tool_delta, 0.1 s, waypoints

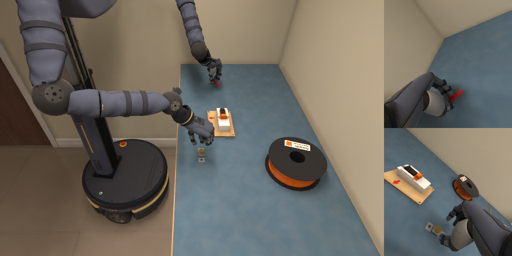R 42 653 605, 0 100 -1, 100 0 4, 21, tips 15 22 124, 15 72 126, 6 44 74, -10 40 66, -21 39 60. L 120 684 1070, 0 100 0, -71 0 -70, 7, tips 15 -34 125, 24 -57 125, 6 -56 126, -10 -43 56, -22 -42 51. Base. Camera 729, 1 69 72, 100 -1 0

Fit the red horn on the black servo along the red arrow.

R500500500500501499499t500500500i500500500m500500500r500500500l500499499 L529522488500500514493t501484494i499507498m500508496r500500500l501502502 B500500500
